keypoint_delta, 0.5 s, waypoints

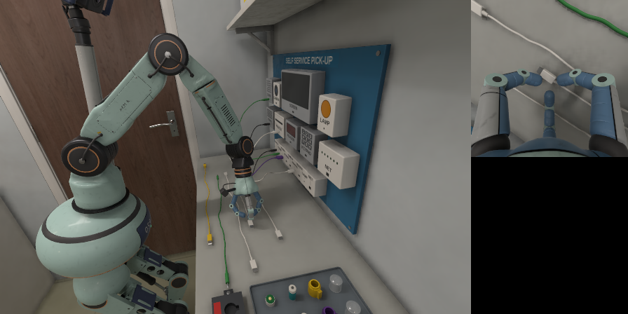R 0 516 605, 5 94 -34, -14 34 93, 26, tips 0 -21 132, 18 11 132, -18 10 133. Base. Camera 539, -4 42 91, 100 9 0

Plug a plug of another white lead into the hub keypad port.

R504519505501500501503498492i500500500m500500500 B500500500
